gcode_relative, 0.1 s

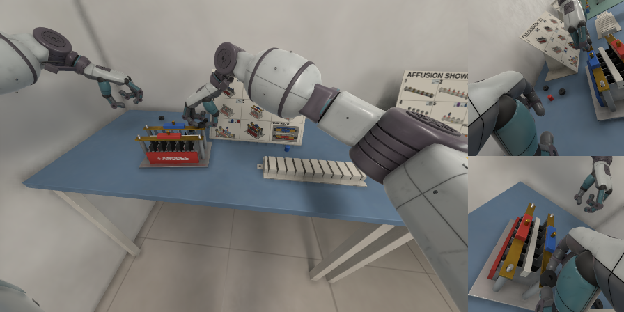R 709 342 109, 0 0 -100, -18 98 0, 14, tips 23 34 133, 26 82 135, 9 55 93. L 689 672 153, 11 -10 -99, -70 70 -14, 18, tips 25 -32 134, 25 -85 135, 9 -55 92. Camera 256 31 419, 71 28 -65, 37 -93 0

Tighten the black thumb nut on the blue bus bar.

T1 G91 G1 X0.0 Y0.0 Z0.0 A0.0 B0.0 C0.0 S16.9
T1 M100 (thumb) -4.7 0.7 -0.2
T1 M100 (index) 5.2 -1.2 0.0
T2 G91 G1 X0.0 Y0.0 Z0.0 A0.0 B0.0 C0.0 S18.4
